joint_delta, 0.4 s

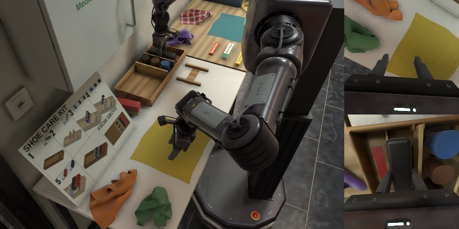R joints 70 56 -103 74 -59 -3 127, 482 -394 822, 0 0 -100, 31 95 0, 43. L joints 76 75 -115 130 -45 -43 -45, 353 263 894, 34 4 -94, 10 -99 0, 59. Torso joints 821. Base. Camera 280 893 1781, 8 -67 -74, -99 -12 0

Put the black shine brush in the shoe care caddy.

R496497500494504501497493 B500500500
